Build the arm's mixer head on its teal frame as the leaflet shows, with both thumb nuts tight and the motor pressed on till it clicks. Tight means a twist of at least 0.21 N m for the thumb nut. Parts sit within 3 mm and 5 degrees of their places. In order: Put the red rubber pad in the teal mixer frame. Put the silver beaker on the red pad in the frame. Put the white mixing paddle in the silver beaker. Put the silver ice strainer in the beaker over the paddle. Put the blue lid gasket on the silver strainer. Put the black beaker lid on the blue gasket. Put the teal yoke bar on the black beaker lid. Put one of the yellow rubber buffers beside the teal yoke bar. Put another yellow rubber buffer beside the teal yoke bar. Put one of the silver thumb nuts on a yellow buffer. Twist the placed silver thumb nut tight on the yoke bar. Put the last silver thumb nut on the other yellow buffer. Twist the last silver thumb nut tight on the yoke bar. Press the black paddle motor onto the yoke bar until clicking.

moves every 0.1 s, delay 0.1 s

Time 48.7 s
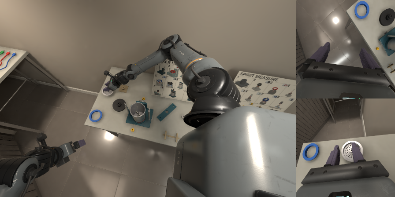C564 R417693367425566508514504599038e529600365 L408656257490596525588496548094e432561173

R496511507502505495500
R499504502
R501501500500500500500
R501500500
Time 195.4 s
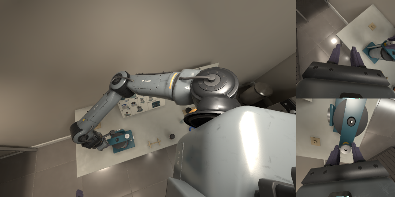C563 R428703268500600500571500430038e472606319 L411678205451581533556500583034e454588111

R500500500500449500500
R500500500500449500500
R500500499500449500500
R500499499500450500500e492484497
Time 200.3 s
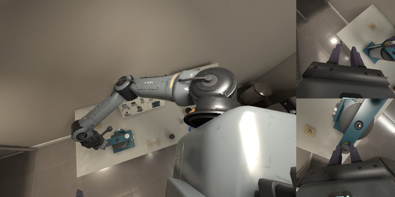C563 R429703267500600500580500439028e475611318 L411678205451581533556500583034e454588111

R499500500500551500500e500501499
R499500500501551500500e501500500
R499500500501551500500e500499500
R499500500501547500500e500499500
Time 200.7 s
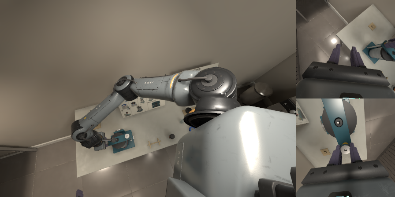C563 R429703267500600500513500401028e476611318 L411678205451581533556500583034e454588111

R499500500501529500500
R499500500501510500500
hold
hold
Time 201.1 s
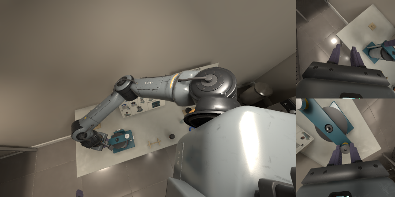C563 R429703267500600500477500403028e476612318 L411678205451581533556500583034e454588111

R499500500501500500510
hold
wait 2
R500500500500499500500
hold
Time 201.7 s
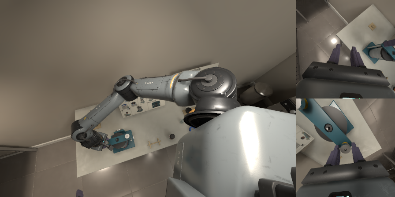C563 R428703267500600500477500403038e476612318 L411678205451581533556500583034e454588111

R501500501500496500500
R500500500500478500500
R500500500500459500500
R500500500500450500500e492487501
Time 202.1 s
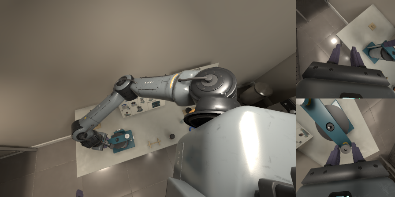C563 R428703268500600500492500400038e475611319 L411678205451581533556500583034e454588111

R500500500500449500500
R500500500500449500500
R501500499500449500500
R500500500500449500500e491485498
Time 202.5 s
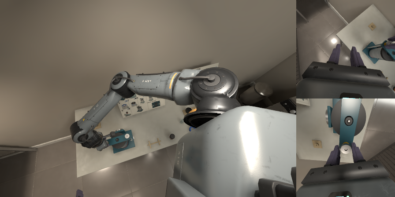C563 R428703268500600500564500423038e472606319 L411678205451581533556500583034e454588111

R500500500500449500500
R500499500500449500500
R501500500500449500500
R500500500500450500500
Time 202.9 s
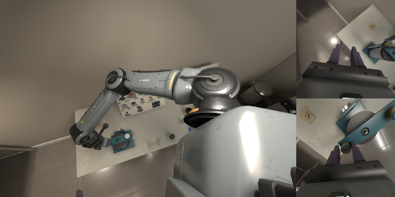C563 R429703268500600500600500491038e469599318 L411678205451581533556500583034e454588111

R499500500500450500500e491484494
R500500500500449500500
R500499500500449500500
R501500500500449500500
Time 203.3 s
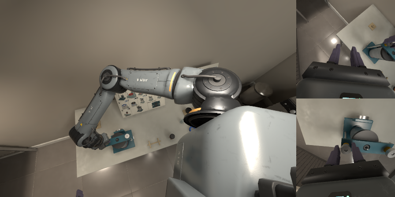C563 R428704268500600500577500564038e465593317 L411678205451581533556500583034e454588111

R500500500500449500500
R500500500500449500500
R499500499500449500500e495490493
R500500500500449500500e499497499
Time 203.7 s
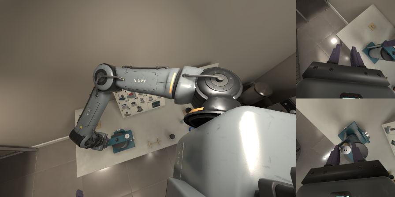C563 R429704268500600500509500600038e463587314 L411678205451581533556500583034e454588111

R500500500500449500500e500501500
R500500501500450500500e500500500
R500500500500449500500e500500500
R500500500500449500500e500501500
